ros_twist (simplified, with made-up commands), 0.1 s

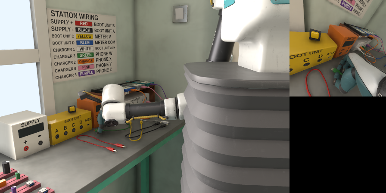R 449 -361 6, 29 -7 -96, 12 -99 10, 1, tips 18 34 106, 18 57 108, 7 44 67, -9 40 59, -21 39 54. Base. Camera 199 522 361, 8 -97 -23, -100 -8 0

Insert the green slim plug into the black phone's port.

twist: {linear: {x: -0.007, y: -0.001, z: 0.052}, angular: {x: 0.00, y: 0.00, z: 0.00}}
gripper: {position: 0.000}
thumb: {thumb_x: 0.000, thumb_y: -0.010, thumb_z: 0.010}
index: {index_x: 0.000, index_y: 0.010, index_z: 0.010}
middle: {middle_x: 0.000, middle_y: 0.000, middle_z: -0.010}
ring: {ring_x: 0.000, ring_y: 0.000, ring_z: 0.000}
little: {little_x: -0.003, little_y: 0.010, little_z: 0.003}
cmd_vel: {linear: {x: 0.000, y: 0.000}, angular: {z: 0.00}}
